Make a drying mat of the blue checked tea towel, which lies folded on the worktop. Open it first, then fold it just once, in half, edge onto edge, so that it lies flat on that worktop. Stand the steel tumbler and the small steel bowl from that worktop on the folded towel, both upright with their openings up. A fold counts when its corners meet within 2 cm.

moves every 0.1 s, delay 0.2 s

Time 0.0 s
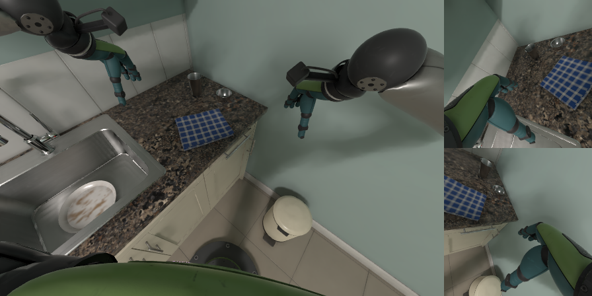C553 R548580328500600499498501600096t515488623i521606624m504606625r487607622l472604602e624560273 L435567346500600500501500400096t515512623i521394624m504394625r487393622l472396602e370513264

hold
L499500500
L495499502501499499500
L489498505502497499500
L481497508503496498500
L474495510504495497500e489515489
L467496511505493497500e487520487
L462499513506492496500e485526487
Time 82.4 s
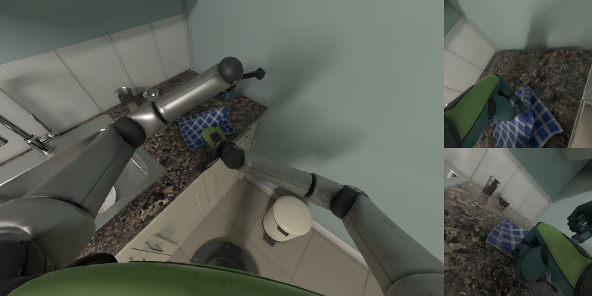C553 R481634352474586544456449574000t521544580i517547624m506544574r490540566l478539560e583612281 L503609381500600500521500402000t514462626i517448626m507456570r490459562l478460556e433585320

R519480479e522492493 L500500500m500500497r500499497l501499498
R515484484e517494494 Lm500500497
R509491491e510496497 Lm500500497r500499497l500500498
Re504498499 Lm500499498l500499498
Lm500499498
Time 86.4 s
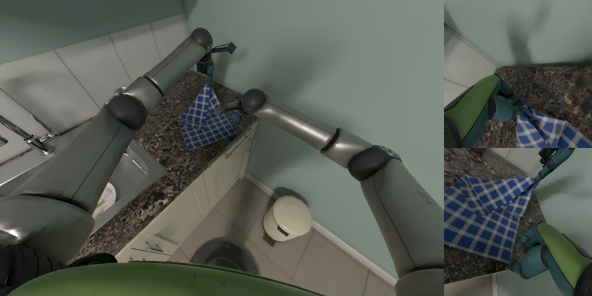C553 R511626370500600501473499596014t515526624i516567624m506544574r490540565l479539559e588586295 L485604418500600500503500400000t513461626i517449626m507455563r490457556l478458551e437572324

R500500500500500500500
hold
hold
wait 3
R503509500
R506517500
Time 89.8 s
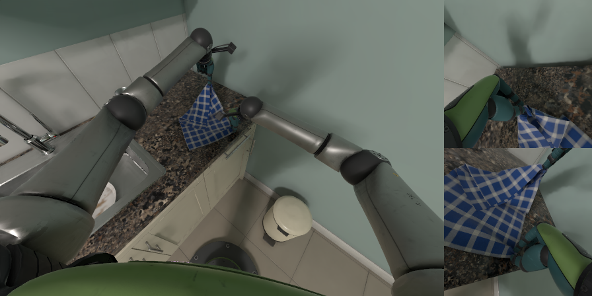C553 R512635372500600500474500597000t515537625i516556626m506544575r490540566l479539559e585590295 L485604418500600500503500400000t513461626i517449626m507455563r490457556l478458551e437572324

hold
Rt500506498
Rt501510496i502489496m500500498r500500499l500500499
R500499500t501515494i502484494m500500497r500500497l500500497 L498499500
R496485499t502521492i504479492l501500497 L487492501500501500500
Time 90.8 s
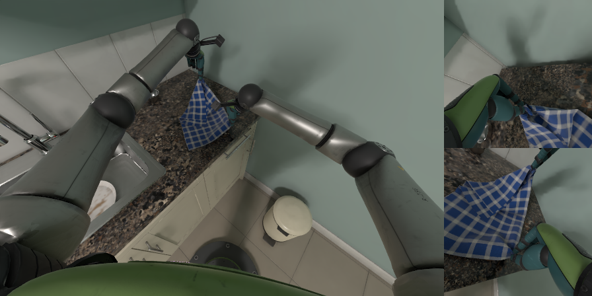C553 R508622371500600500474500597000t515538625i517553626m506544570r490540561l479540555e584585297 L474597419500600500500500400000t513461626i517449626m507455563r490457556l478458551e430570324

R485458493500496500500m500500497l500501498 L462478497503508501500
R484460490499495500500m500500497r500501498l500501498 L462478495504510502500
R484462489499493500500m500500497r500501498l500501498 L462478493505512502500e464496488
R483466488500492500500 L464479491506513502500
R483469487500492500500m500501498r499501499l500501499 L465481489507513502500
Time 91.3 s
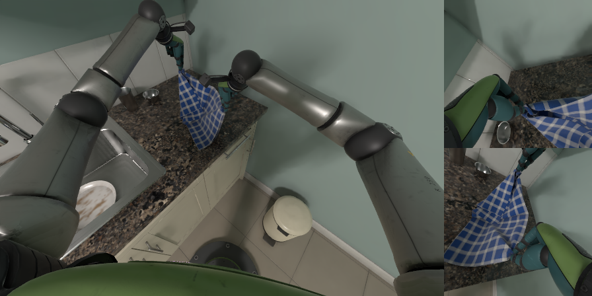C553 R501599367500600500468500595000t515538625i517553626m507544565r490541558l478541552e581574302 L454586418498600505485505401000t513461625i517449626m507455563r490457556l478458551e415568321

R484472487500492500500 L467482489507514502500
R482473486500492500500r500502499 L467483488506514503500
R481476484499492500500 L468485486505514503500
R481480483500492500500 L469487484505514503500
R480483481500492500500e491488503 L468488482504514504500
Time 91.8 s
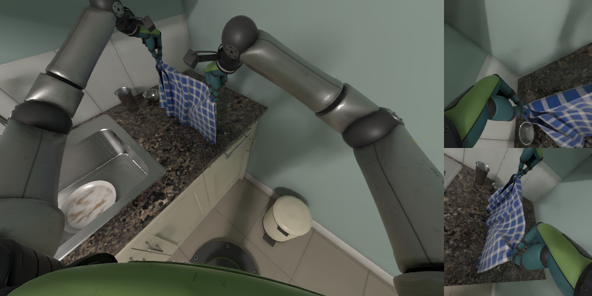C553 R491583360500600500454500589000t515538625i517553626m507545563r490542556l478542551e576566305 L435576412496598519460516410000t513461625i517449626m507455563r490457556l478458551e397567313

R479487479500492500500 L470492480503514505500
R478490477500493500500r499500500 L472494477503514505500
R478494475499493500500 L472496475502514505500
R477496474499493500500 L473499473501514506500
R476499473500493500500 L474500472500514506500
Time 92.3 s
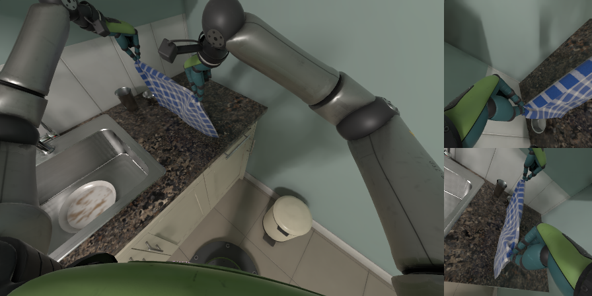C553 R480576348500600500442500581000t515538625i517553626m507545563r490543556l478542551e571561307 L419570402494596527436517425000t513461625i517449625m507455563r490457556l478458551e384568303

R476500473500494500500 L474500471500513506500
R476501473500494500500 L473500471500513507500
R476500472500494500500e485496502 L474501471500514507500e481494476
R476500472500493500500e488485501 L474501472500514507500
R477500473500493500500e491476501 L475501472500513506500
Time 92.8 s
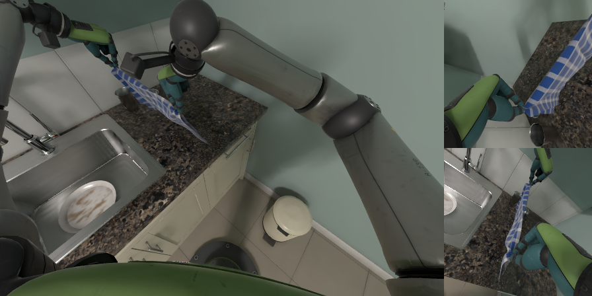C553 R467575334500600500432500574000t515538625i517553626m507545563r490543556l478542551e563560308 L404570386490594531417509444000t511460625i517449625m507455563r490457556l478458551e373567291

R479501475499494500500e492475500 L477501474501512506500
R482500478499495500500e492479499 L480501478500510505500
R490500488e495488499 L488501488500506503500
L496501496t507478492
R500500500
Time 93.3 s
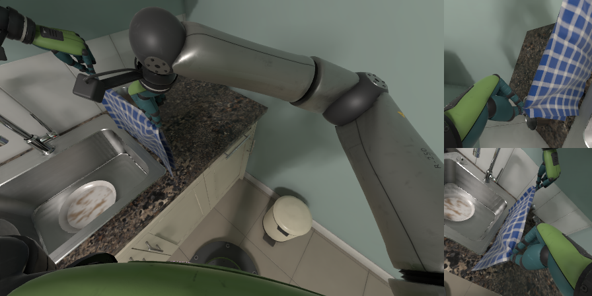C553 R456575321500600500425500566000t515538625i517553626m507545563r490543556l478542551e557550308 L392570373487593535407501464000t510459625i517450625m507455563r490457556l478458551e365564278

hold
hold
hold
R500500500
hold
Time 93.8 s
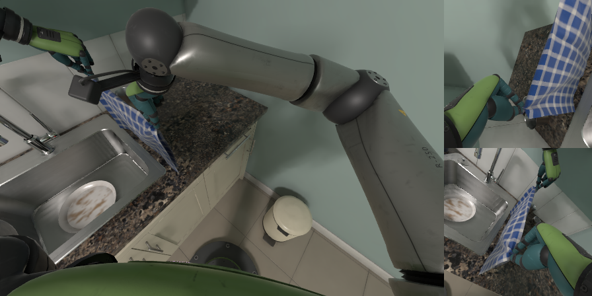C553 R455575320500600500425500566000t515538625i517553626m507545563r490543556l478542551e557549308 L391570373487593535406500465000t509459625i517450625m507455563r490457556l478458551e364564277

hold
hold
hold
hold
hold
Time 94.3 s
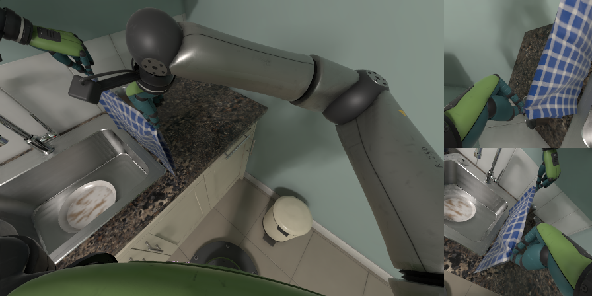C553 R455575321500600500425500566000t515538625i517553626m507545563r490543556l478542551e557549308 L392570373487593535407500465000t509459625i517450625m507455563r490457556l478458551e364564277

hold
hold
hold
hold
hold
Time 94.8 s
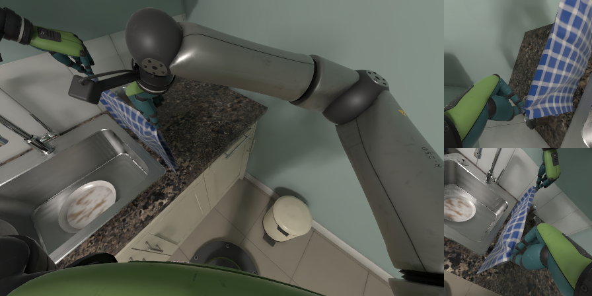C553 R455575321500600500425500566000t515538625i517553626m507545563r490543556l478542551e557549308 L392570373487593535407500464000t509459625i517450625m507455563r490457556l478458551e364564277

hold
hold
hold
hold
hold
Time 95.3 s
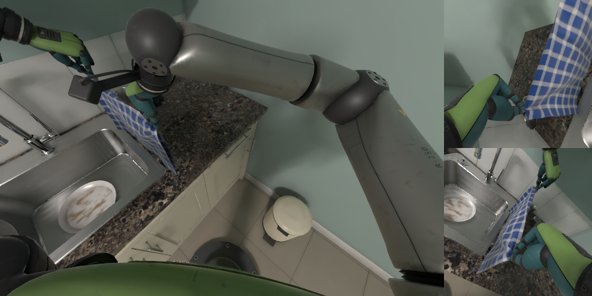C553 R455575321500600500425500566000t515538625i517553626m507545563r490543556l478542551e557549308 L392570373487593535407500464000t509459625i517450625m507455563r490457556l478458551e364564277

hold
hold
hold
R501502501 L501502502
R508510509500501500500e512494499 L509509509500500499500
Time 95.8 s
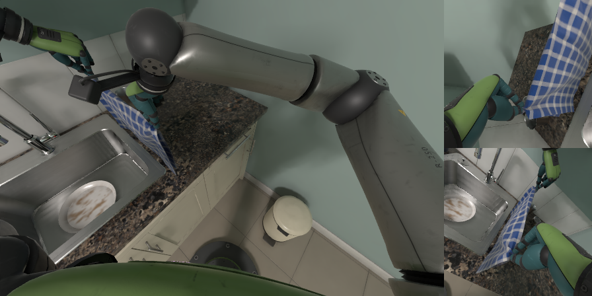C553 R455575321500600500425500566000t515538625i517553626m507545563r490543556l478542551e557549308 L392570373487593535407500464000t509459625i517450625m507455563r490457556l478458551e364564277

R516518518500502500500e520496498 L517516518
R520522522500502500500e521506499 L521520522500501499500
R519523522500502500500 L521521522501501498500
R518525521500502500500 L520524521501500498500
R518525521500502500500 L519526521501500498500
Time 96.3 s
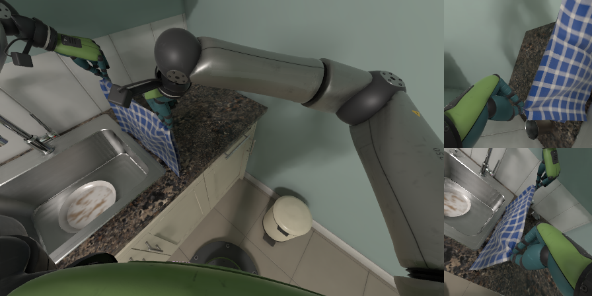C553 R462583328500600500426500568000t515538625i517553626m507545563r490543556l478542551e563549307 L399577380489593535406502465000t509459625i517450625m507455563r490457556l478458551e367567282

R517525520500502500500 L517527520
R516525518500502500500 L516527519501500499500
R516525518 L516528519501500499500
R516525518500501500500 L517529519501501499500
R516525518501502500500 L516528519
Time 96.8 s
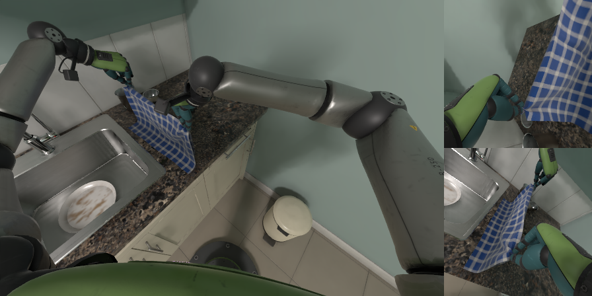C553 R471597338500600499429501570000t515538625i517553626m507545563r490543556l478542551e571558307 L409592391492593536406505465000t509459624i517450625m507455563r490457556l478458551e374573290

R516526518e511512496 L516528519501500499500
R516526518500502500500e510511496 L516529519500500498500
R515525518500502500500e509512496 L516529519
R516526518500502500500 L516529518501500499500
R516526518500502500500e507520495 L516529518501500499500
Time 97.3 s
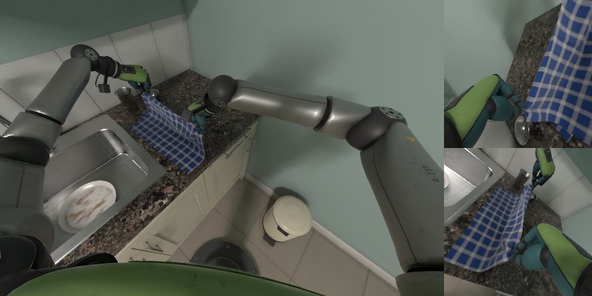C553 R480611348500600500431500573000t515538625i517553626m507545563r490543556l478542551e577565305 L418608401495593536406508466000t509459624i517450625m507455563r490457556l478458551e382580297

R515526518500502500500 L515529518
R515526518500502500500 L515528519501500499500
R516526518500503500500 L515529519
R516526518501503500500 L516528518500500499500
R514522516501502500500 L514524516
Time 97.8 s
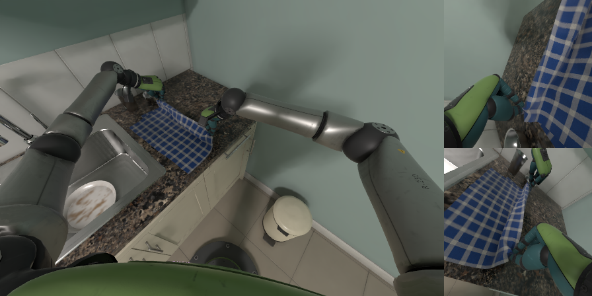C553 R488625358500600499434501575000t515538625i517553626m507545563r490543556l478542551e580574302 L426624411497593537406510466000t509459624i517450625m507455563r490457556l478458551e393586305

R512517512500502500500 L511519513
R507510507 L506511507501500500500
hold
R499500500
L499500500t508478492
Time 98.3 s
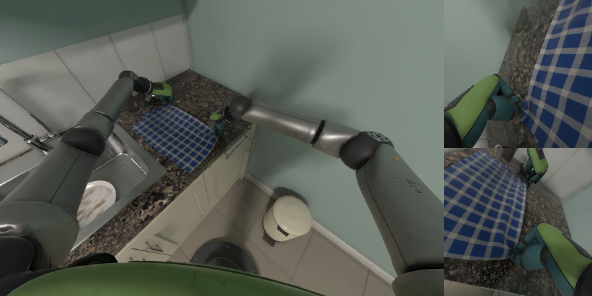C553 R494634364500600499437501577000t515538625i517553626m507545563r490543556l478542551e581579300 L432634418498593537406511467000t509459624i517450625m507455563r490457556l478458551e406588312

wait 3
Rt502523491 Lt508479492
Rt501514495i502488495m500500502r500499502l500499501 Lt508488496i502510496m500501503r500501502l500501501
Rt500498498i499504499m500499506r500499504l500499503 Lt506504499i499493500m500501506r500502506l500501503
Rt500487499i498518500m500497509r501497507l501497506 Lt506516500i497478501m500502508l501503506
Rt500484499i498517499m500499508r500498508l501498507 Lt506518500i497478500m500501508r500501507l501502507
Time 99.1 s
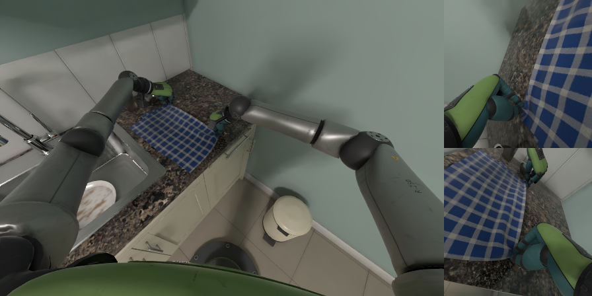C553 R494634364500600500437500577000t516538625i517554626m507545564r490542557l478541552e581579301 L432634418498593538406511467000t509459625i517450625m507456564r490458557l478458551e406588311

Rt500485500m500499504 Lt503516500m500500506
Rt499494500i499504499m500500502 Lt501507500i500496499m500500502r500501503l500500503
Rm500501502 Lt500501500m499499502r500500502
Rt500501500i500499500 Li500501500
hold
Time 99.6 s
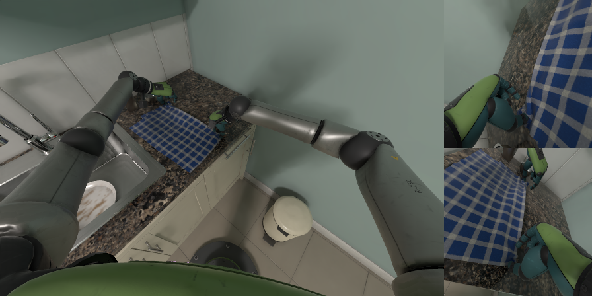C553 R494634364500600500437501577019t515523624i515570625m507543573r490540566l478539559e581579300 L432634418498593538406511467019t515477624i515429625m506457574r490460566l479461559e406588311

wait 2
R499484499 L500483499499499499500i500501500
R498469497501498500500 L499467497498497499500e486487498
R495469491501495500500 L495465492496492498500
R493480487500492500500 L493475488493488497500
R491487485499490500500 L492483486492485496500
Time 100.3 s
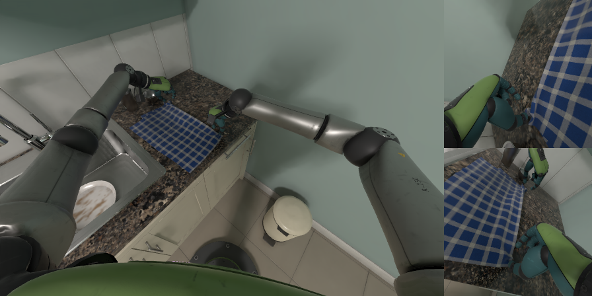C553 R493626364500600501435500576018t515524624i515570625m507544574r490540566l478539559e582577301 L432625417497593536408511463018t515476624i515429625m506456574r490460566l479461559e403585311

R490490485499490500500e501492501 L492486485492485496500
R490490484500490500500 L491487485492485496500
R490491484500490500500 L491487486492485497500
R491491485500490500500 L491487485492484497500
R490492484500490500500 L491488485492484496500
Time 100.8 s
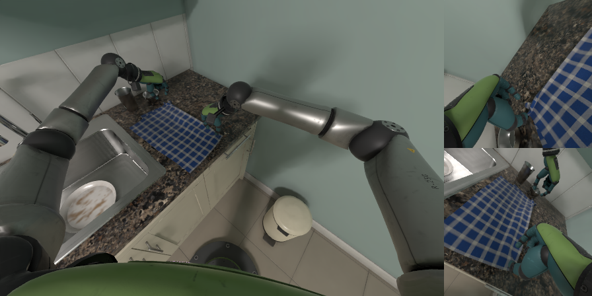C553 R488619355500600500422500563018t515524624i515570625m507544574r490540566l478539559e583572302 L427616408496598521422510438018t515476624i515429625m506456574r490460566l479461559e392582305

R489493484499490500500 L489490484492484496500
R489495484499490500500 L489492484493484497500
R489496484500489500500 L487495483494484497500
R488498484500489500500 L486499483495484497500
R488501484500489500500 L485502482496483498500
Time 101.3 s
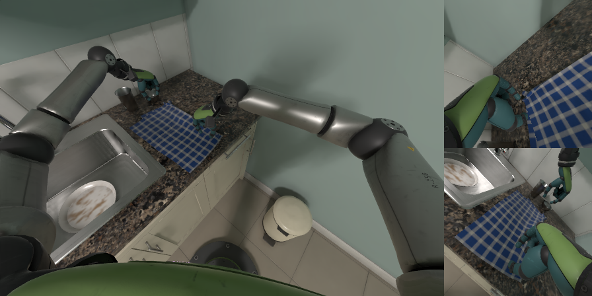C553 R483615346500600500412500547018t515524624i515570625m507544574r490540566l478539559e582571302 L421610399497600506445504417018t515476624i515429625m506456574r490460566l479461559e384580300

R487504484500489501500 L484505481497483499500
R487506484500489501500 L482509481499483499500
R487507485500489500500 L481513481500483499500
R486509484499489500500 L480514480500482499500
R487509484499489500500e490504502 L480514480500482500500
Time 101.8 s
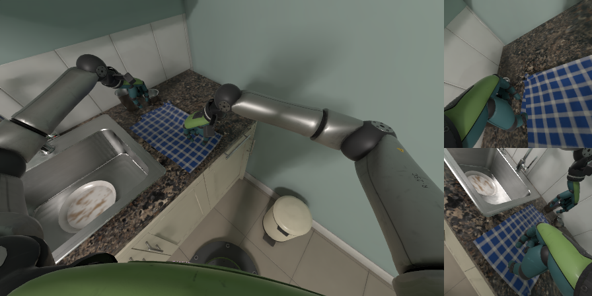C553 R476617338499600501404499528018t515524624i515570625m507544574r490540566l478539559e578573303 L412613389500600501474501403018t515476624i515429625m506456574r490460566l479461559e375579289

R487509485500489500500 L480515480500483500500
R487508486501489500500 L481515480500483500500
R488508487500491500500 L483513483500485500500
R490507489500492500500 L486510486500488500500
R494504493 L492506492499493500500
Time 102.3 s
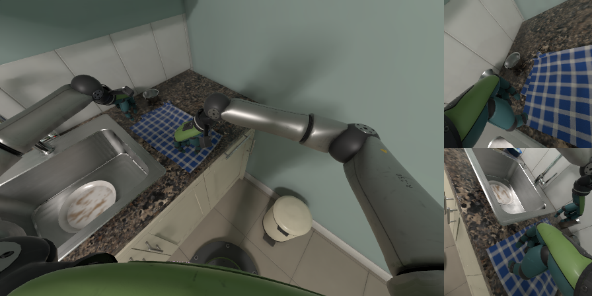C553 R469621330499600500400499509018t515524624i515570625m507544574r490540566l478539559e573576304 L403620379500600501503501400018t515476624i515429625m506456574r490460566l479461559e366576277

hold
hold
hold
R502513496500504500500 L496512503
R504525492500507500500 L494523506
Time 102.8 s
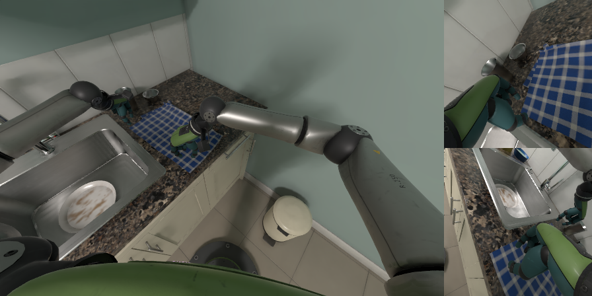C553 R466623327499600500400499502018t515524624i515570625m507544574r490540566l478539559e571578304 L399623376500600501515501401018t515476624i515429625m506456574r490460566l479461559e364575274

R504526492500507500500 L495525506500501500500e502504502
R503521494500505501500 L496520504
R502516496 L497515502
R501512498500501500500 L499512500
R500506500
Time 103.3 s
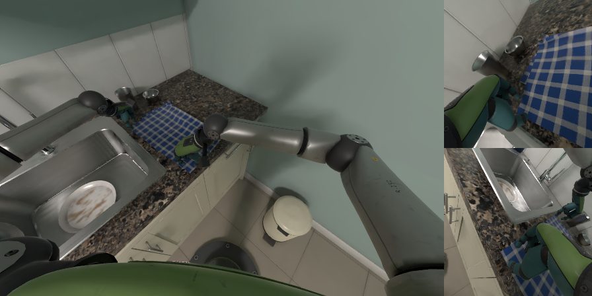C553 R468634324499600500401499512018t515524624i515570625m507544574r490540566l478539559e574583302 L397633378500600500514500401018t515476624i515429625m506456574r490460566l479461559e365577275

hold
Ri500501501 L500501500
Rt500502500i500499500
Rt501507499i501494499m500500498r500501498l500501499
Rt500500501i500501500m499500500r500500501l500500501
Rr500500501
Rt499496501i499504501m500500501
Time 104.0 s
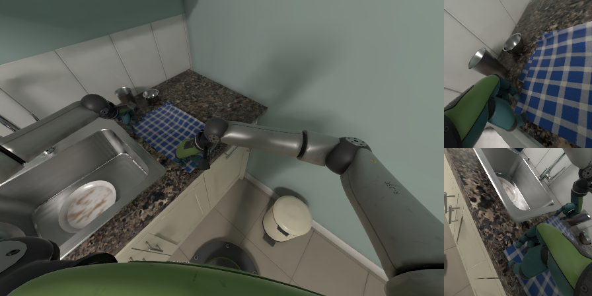C553 R468635324498600501401498512015t515525624i515568625m507544574r490540565l478539559e574585301 L397635378500600501514501401018t515476624i515429625m506456574r490460566l479461559e366578275

Rt499496500i499504501 L500502501
Rt499496500
Rt499496500i499504501
hold
L500502500i500501500
Rt501501500i500504501 L500503500
L500504500
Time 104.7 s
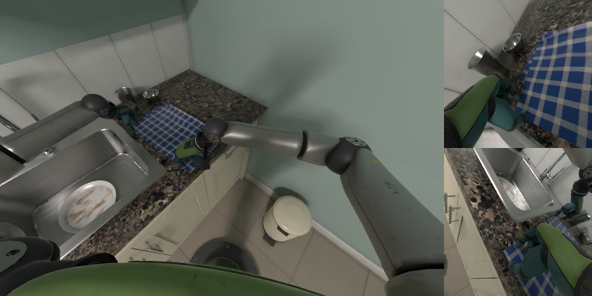C553 R468635324498600501401498512019t515522624i515569625m507544574r490540566l478539560e574585301 L397635378500600501514501401018t515476624i515430625m506456574r490460566l479461559e366578275

hold
Rt500501500
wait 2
R500502500t500505500i500496500 L500503500t500495500i499505500
Ri500495500 L500502500i500504500
R500502501i500494500 Li500505500
Rt500504500i500494500 Lt500496500i500505500
Rt500504500i501494500 Lt500496500i500505500
Ri501493500 Lt500496500i500505500
